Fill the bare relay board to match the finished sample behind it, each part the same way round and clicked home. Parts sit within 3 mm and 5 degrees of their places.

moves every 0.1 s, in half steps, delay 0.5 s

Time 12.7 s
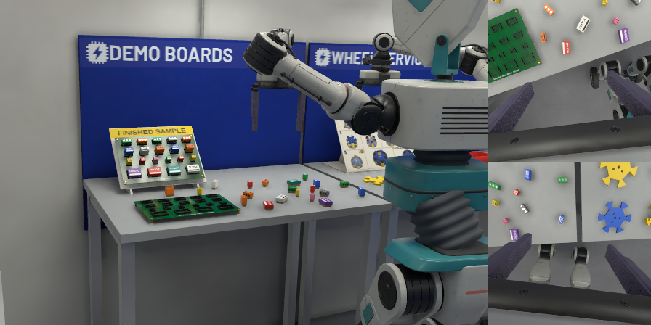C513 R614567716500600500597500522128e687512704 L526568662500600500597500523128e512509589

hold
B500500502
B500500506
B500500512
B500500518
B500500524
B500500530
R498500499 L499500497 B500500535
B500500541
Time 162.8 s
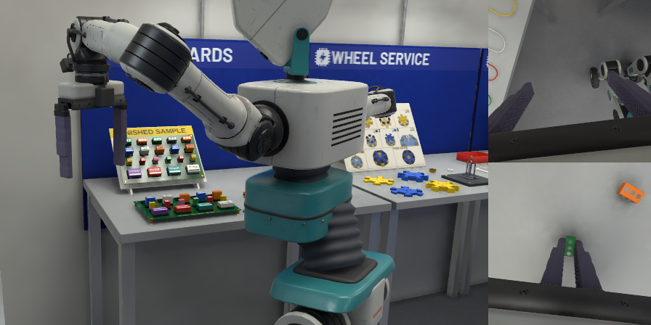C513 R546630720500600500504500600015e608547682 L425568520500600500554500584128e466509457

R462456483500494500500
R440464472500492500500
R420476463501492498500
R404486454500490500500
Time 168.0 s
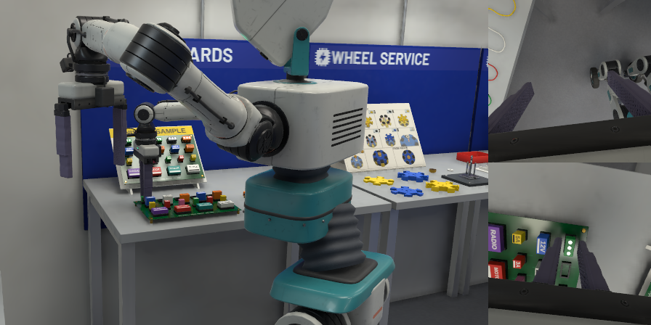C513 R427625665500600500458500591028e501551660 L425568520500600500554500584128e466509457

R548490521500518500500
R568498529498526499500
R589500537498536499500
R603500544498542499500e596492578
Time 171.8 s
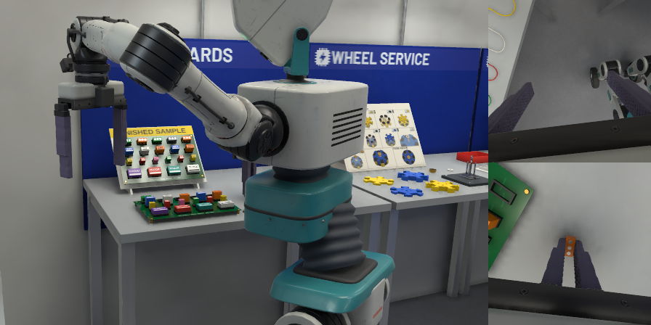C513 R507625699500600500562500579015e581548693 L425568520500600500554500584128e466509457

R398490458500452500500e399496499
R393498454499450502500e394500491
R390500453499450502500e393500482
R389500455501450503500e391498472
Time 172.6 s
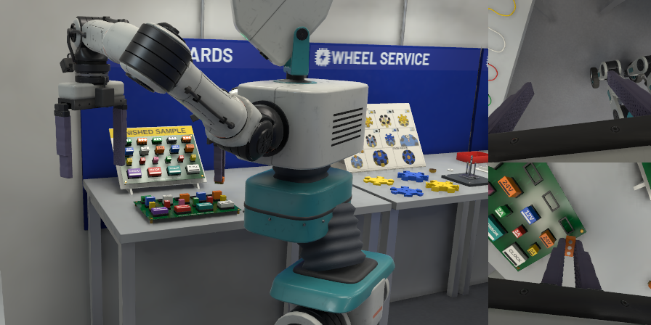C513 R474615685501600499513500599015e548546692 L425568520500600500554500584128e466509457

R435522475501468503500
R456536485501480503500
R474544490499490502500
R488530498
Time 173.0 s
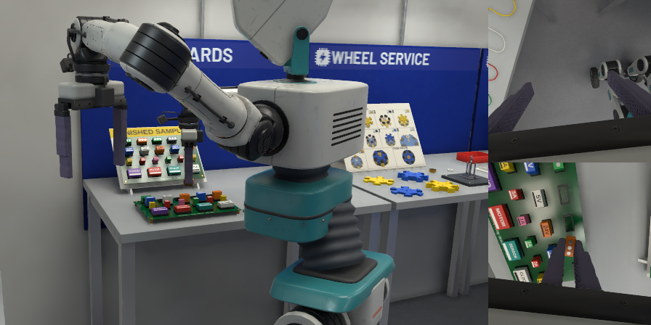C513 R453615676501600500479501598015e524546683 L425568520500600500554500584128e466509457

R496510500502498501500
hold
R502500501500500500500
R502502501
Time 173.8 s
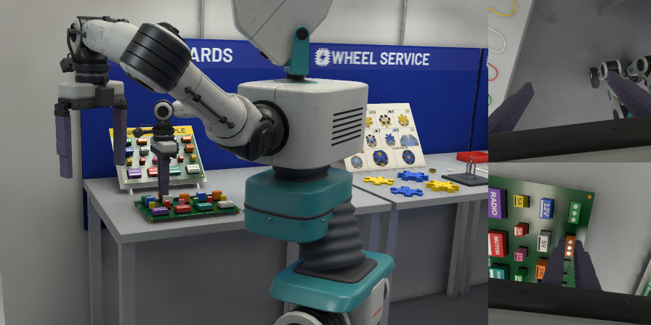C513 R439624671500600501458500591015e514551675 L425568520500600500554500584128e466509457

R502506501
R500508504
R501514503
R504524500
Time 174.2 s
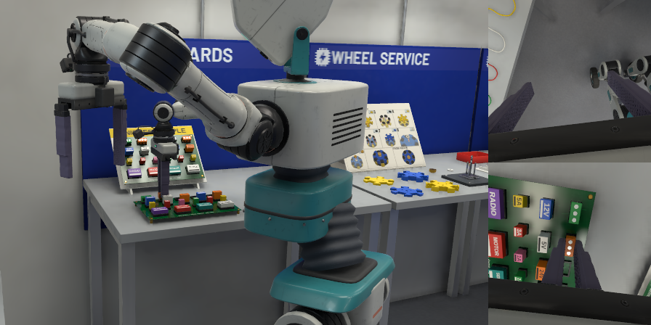C513 R439625671500600500458500591015e514552675 L425568520500600500554500584128e466509457

R505528498
R505530498
R504522500
R503512499e498496499
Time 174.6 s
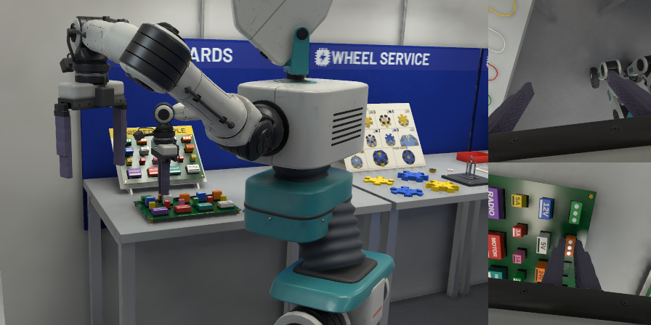C513 R439626671500600500458500591015e514552675 L425568519500600500554500584128e466509457

R500502500
R500496500
R500494500
hold
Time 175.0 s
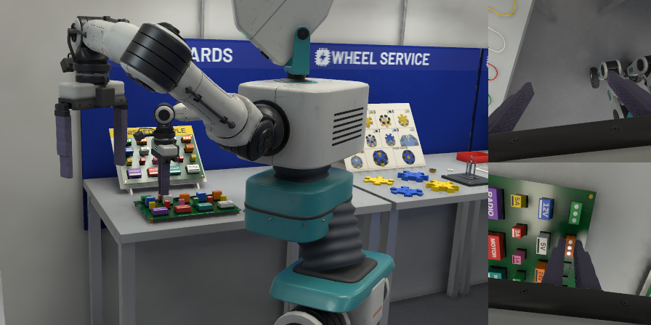C513 R439626671499600501458499591015e514552675 L426568519500600500554500584128e466509457

hold
R500494500500500500513
hold
hold
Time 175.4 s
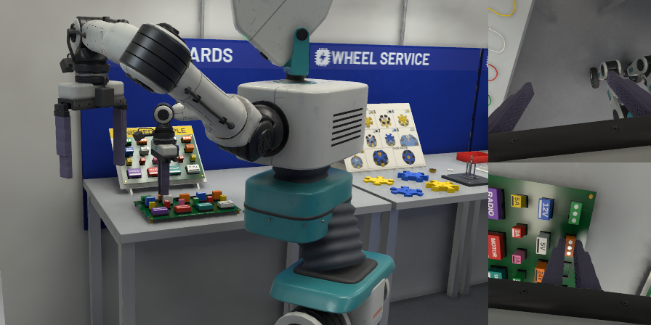C513 R439626671500600500458500591015e514551675 L425568520500600500554500584128e466509457

hold
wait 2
R500492500
R500470500
R507460503
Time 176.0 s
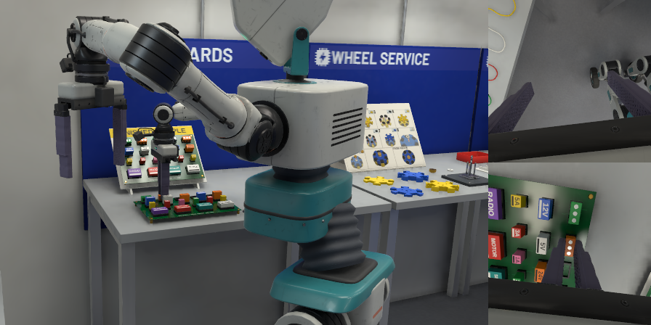C513 R439625671500600500458500591028e514551675 L425568519500600500554500584128e466509457

R520470510
R538484519
R560494528
R582498538
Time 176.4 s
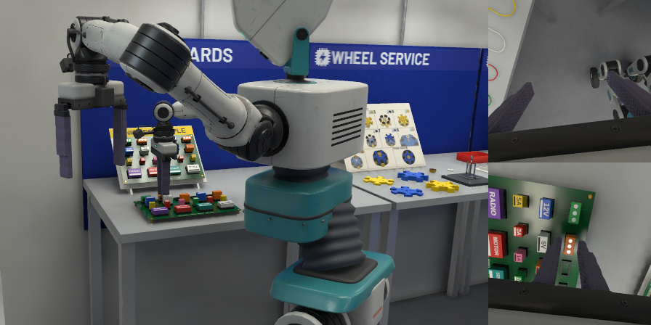C513 R439622671500600500458500591028e514550675 L425568520500600500554500584128e466509457

R598500547e593492553
R607500550
R613500552500502500500
R614502555
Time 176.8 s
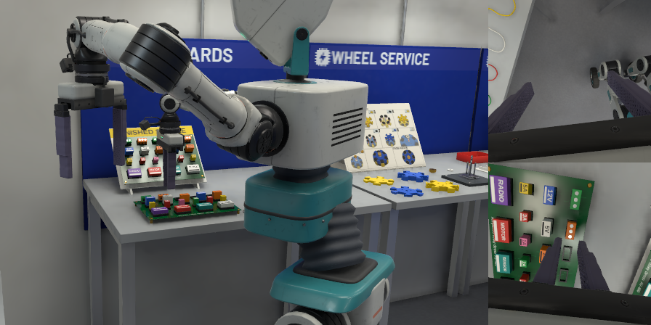C513 R450618676500600500458500591028e522548681 L425568520500600500554500584128e466509457

R614502555499502497500
R614500555
R616500554
R616500554
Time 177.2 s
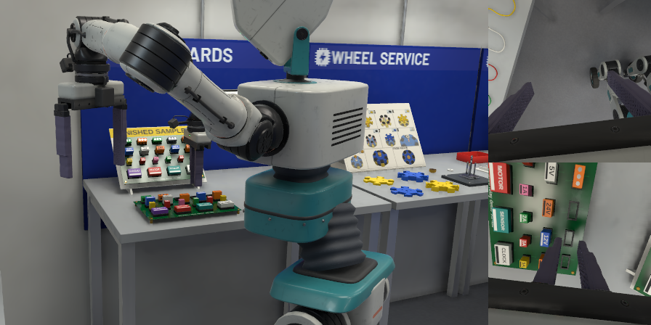C513 R473618687499600501459499591028e546547692 L425568520500600500554500584128e466509457

R614500555
R612500554
R615500553501502498500
R615500553
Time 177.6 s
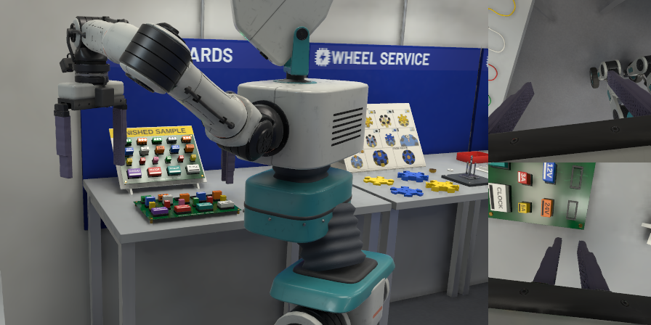C513 R499618699499600500460500592028e571547694 L425568520500600500554500584128e466509457

R614500555
R614500555
R614500555
R614500555500502500500e552502465 Le500500500
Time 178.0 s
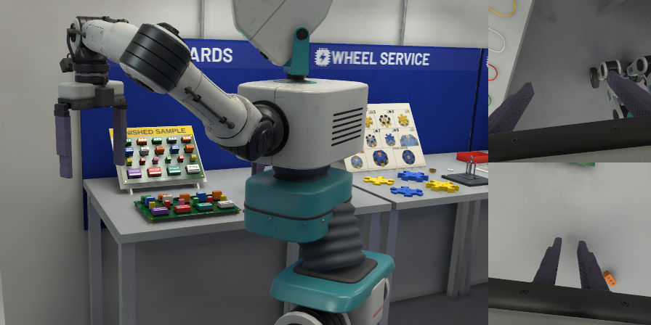C513 R521618709499600500460500592028e594547689 L425568520500600500554500584128e466509457

R612500554e545506466
R613500552501502498500
R615500553
R610500554
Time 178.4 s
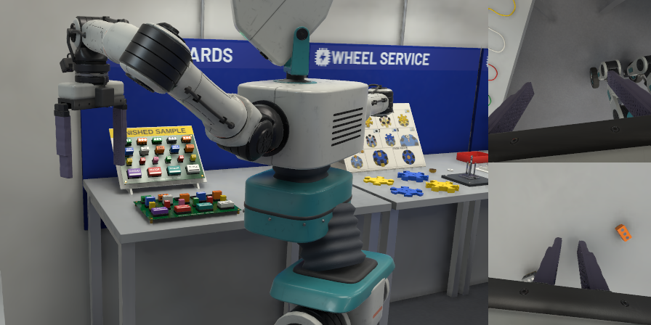C513 R546618721500600500460500592028e610545681 L425568520500600500554500584128e466509457

R606500552
R594502545
R576506536501502498500
R556514526
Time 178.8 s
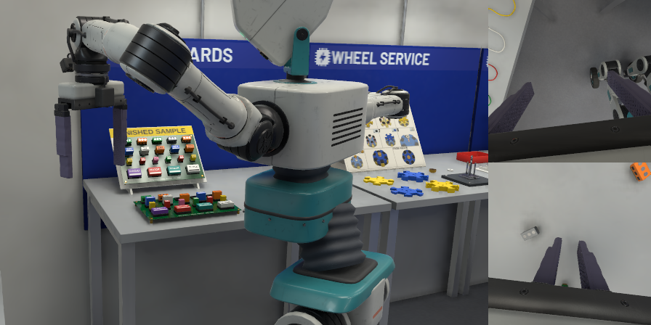C513 R574618734500600500462500592028e618546674 L425568520500600500554500584128e466509457

R534522517
R518530509
R505540504
R500540500e498508506
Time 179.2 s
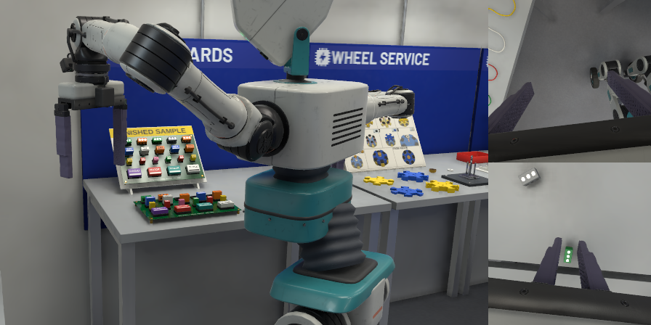C513 R592618742500600500462500593028e620545673 L425568520500600500554500584128e466509457

R500532500
R500518500
R500508500
R500502500
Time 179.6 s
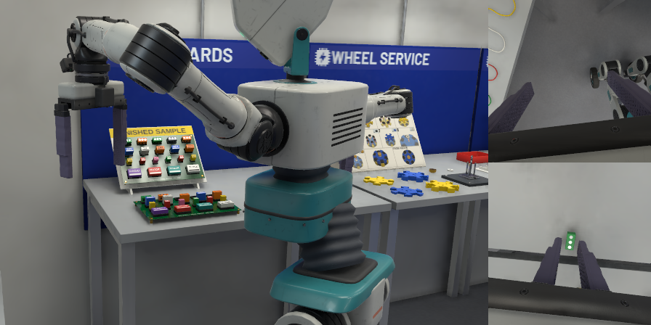C513 R597625744500600500462500593028e619545674 L425568520500600500554500584128e466509457

hold
hold
R500500500500500500472
hold
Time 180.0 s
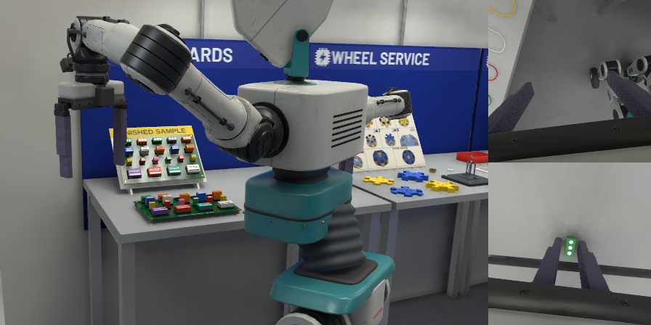C513 R597630744500600500463500593028e618546674 L425568520500600500554500584128e466509457

hold
hold
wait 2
R500488500
R500468500
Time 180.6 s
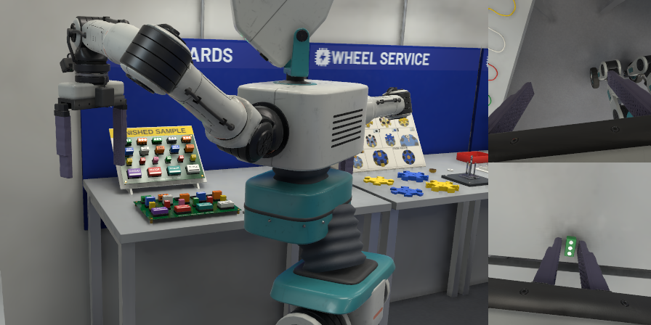C513 R597630744500600500462500593015e618546674 L425568520500600500554500584128e466509457

R493454497
R482452491
R462456481
R440464472
R420476463
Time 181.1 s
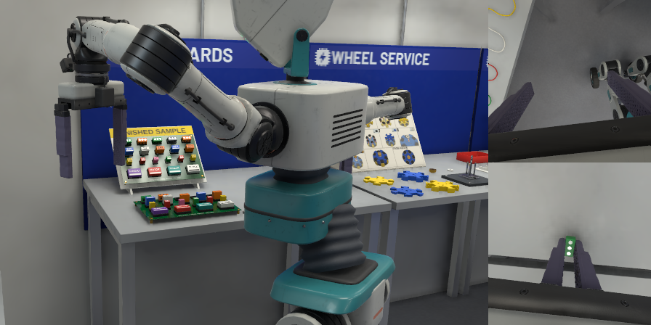C513 R597628745500600500462500593015e619546674 L425568520500600500554500584128e466509457

R402488453499498502500
R393494450
R387498448
R384500444
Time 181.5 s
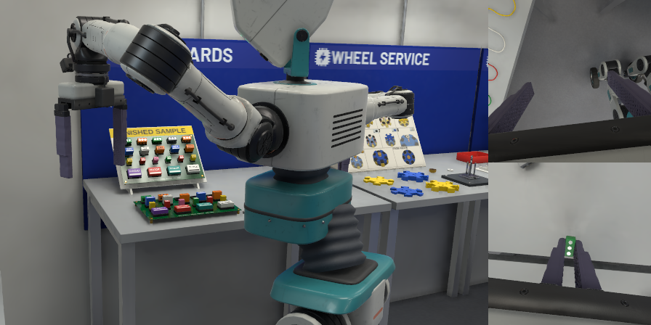C513 R591618742500600501463500593015e620545672 L425568520500600500554500584128e466509457

R386502445498498499500
R385500447
R385500447
R386500445499498502500
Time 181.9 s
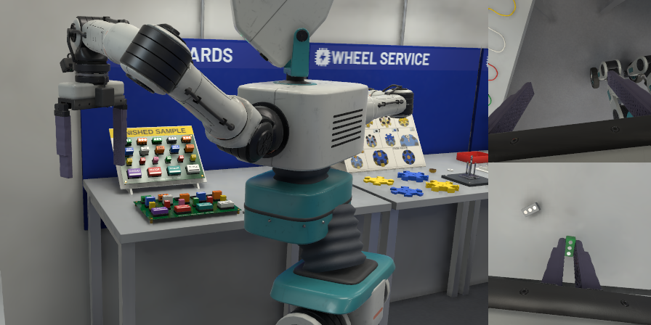C513 R569615732500600501462499592015e617545675 L425568520500600500554500584128e466509457

R386500445e428496536 Le498500499
R386500445e419490537
R383498448e409494535
R386504445
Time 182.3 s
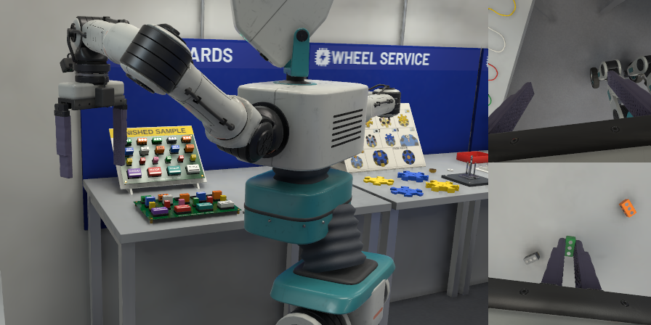C513 R544615720501600500461500592015e606546683 L425568520500600500554500584128e466509457

R386500445499498502500
R386500445
R385500447
R385500447
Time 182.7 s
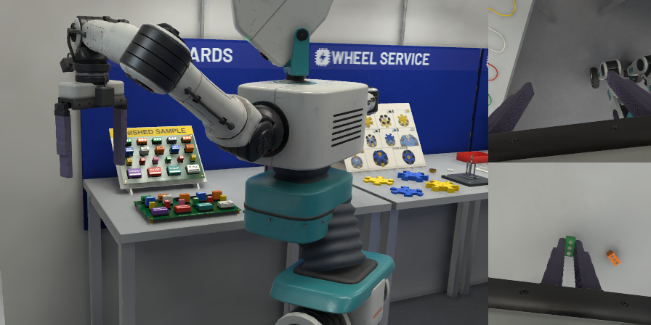C513 R518615708501600501460500592015e588546691 L425568520500600500554500584128e466509457

R386500445
R390500446499498502500
R393500450e399498472
R405504457e412496468
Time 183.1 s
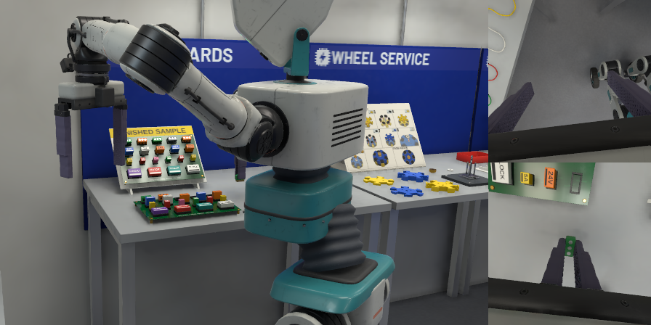C513 R493615696501600500460500591015e565546695 L425568520500600500554500584128e466509457

R423514466
R445528476
R465542484
R481540493
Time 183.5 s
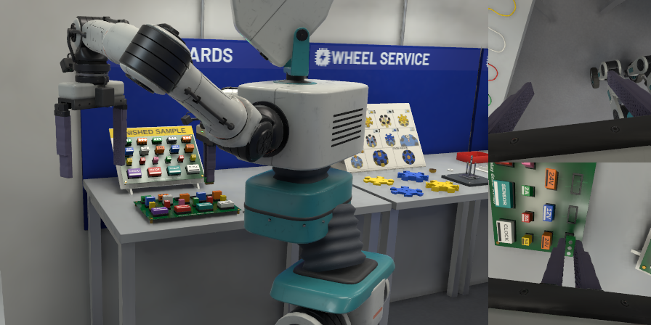C513 R469615684501600499459501591015e540547690 L425568520500600500554500584128e466509457

R492520499
hold
hold
hold
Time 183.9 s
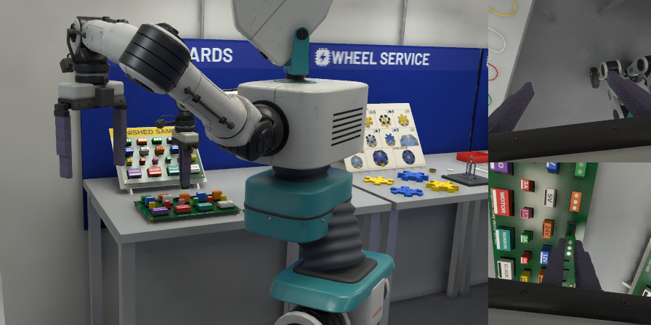C513 R453621677501600499459501591015e527549684 L425568520500600500554500584128e466509457

R503506499
R503514499
R501512496
R503508497
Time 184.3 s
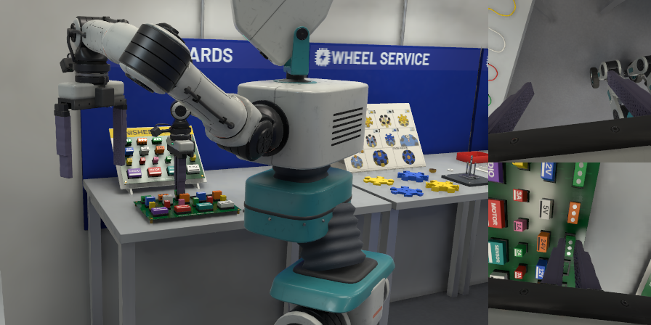C513 R452624677500600500459500591015e526550684 L425568520500600500554500584128e466509457

R502506501
R500508504
R501516503
R504524500
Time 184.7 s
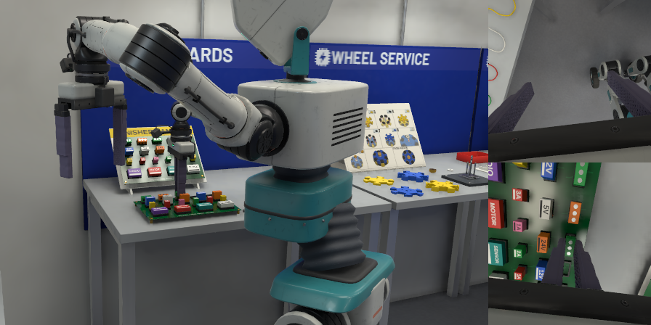C513 R452625676500600500459500591015e526551684 L425568520500600500554500584128e466509457

R505530498
R506530500
R504522500
R502512501
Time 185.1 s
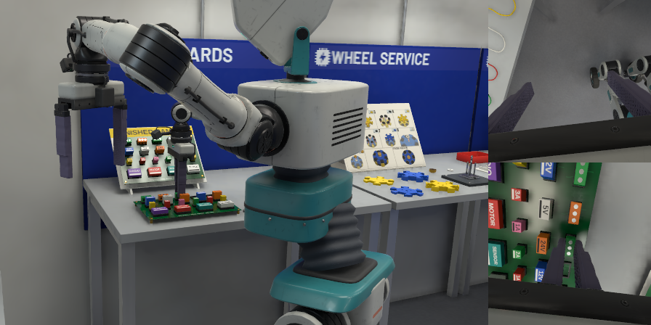C513 R452626677500600500459500591015e526552684 L426568519500600500554500584128e466509457

R502504501
R500496500
hold
hold
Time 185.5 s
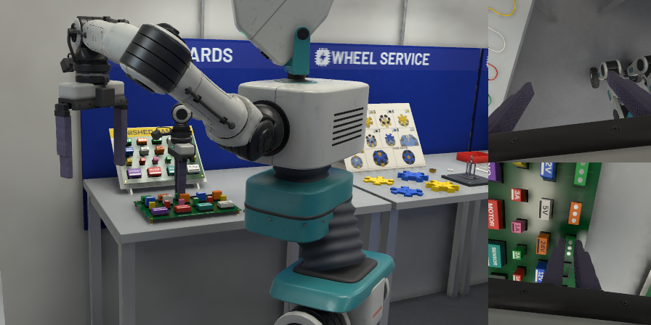C513 R452626677500600500459500591015e526552684 L426568519500600500554500584128e466509457

hold
R500500500
R500504500
hold
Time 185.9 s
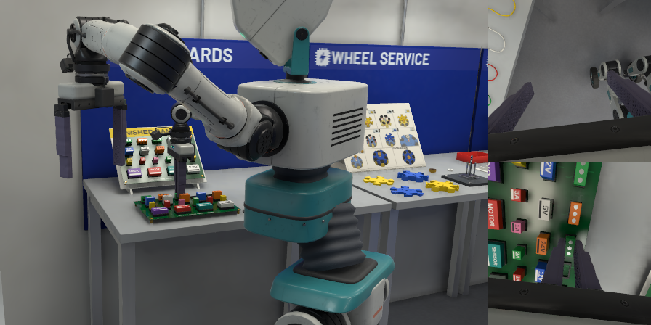C513 R452626677500600500459500591015e526552684 L425568520500600500554500584128e466509457

hold
R500506500500500500513
hold
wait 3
R500500500
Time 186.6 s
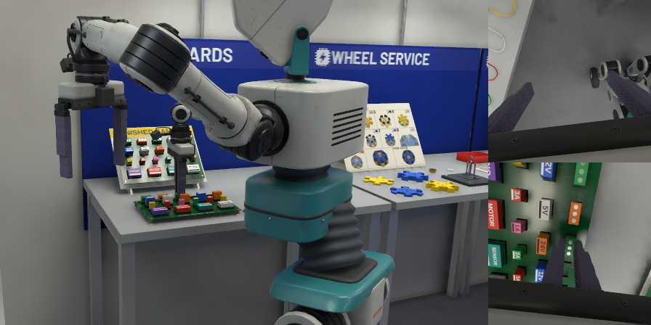C513 R452626677500600501459500591015e526552683 L425568519500600500554500584128e466509457

R500496500
R500478500e499480502
R502460501e505476504
R513458505500502500500e512478509
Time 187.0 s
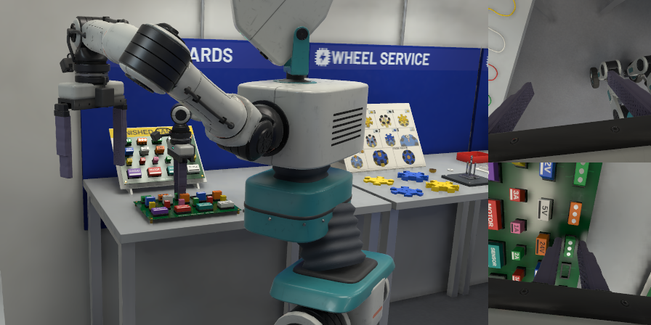C513 R452627677500600500459500591028e526552683 L425568520500600500554500584128e466509457

R529468509500506500500e526484516
R550482515500512500500
R572494519498518499500
R591498527498522499500
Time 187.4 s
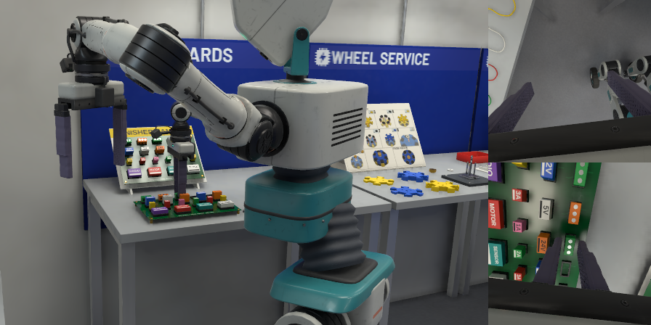C513 R452621677500600500459500591028e527549684 L425568519500600500554500584128e466509457

R606502531501526498500
R614500533501528498500
R615500534498528499500e612494516
R615500534498528499500
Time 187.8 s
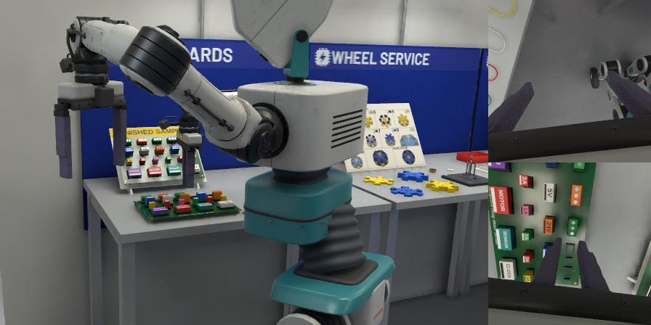C513 R462618680499600500467500594028e537547689 L425568520500600500554500584128e466510457

R615500534499528497500
R618502533499526497500
R618500533499526497500
R615500534501528498500
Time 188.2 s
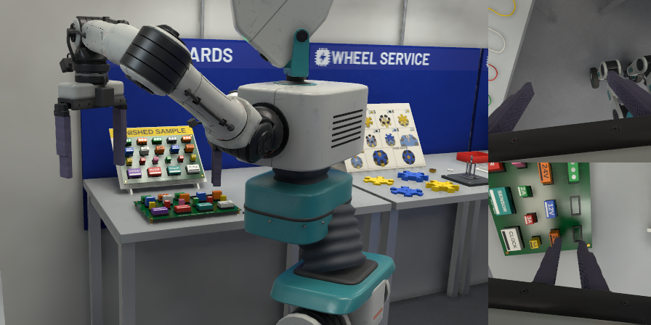C513 R486618687499600500487500599028e562547694 L425568520500600500554500584128e466509457

R615500534501528498500
R615500534498528499500
R615500534498528499500
R616500532501526498500
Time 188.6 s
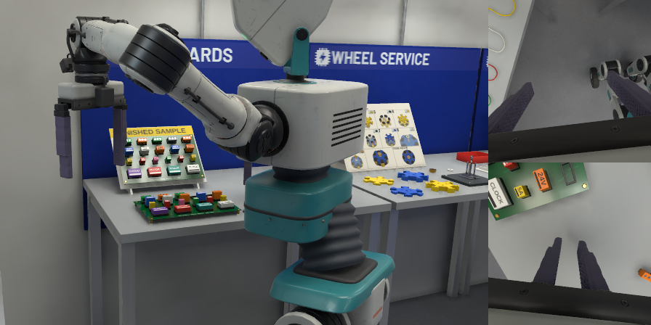C513 R512618694500600500507500600028e588547692 L425568520500600500554500584128e466509457

R614500532501526498500e577498440
R610500532501528498500e566502442
R604502532499528497500e553502446
R586506527499522497500
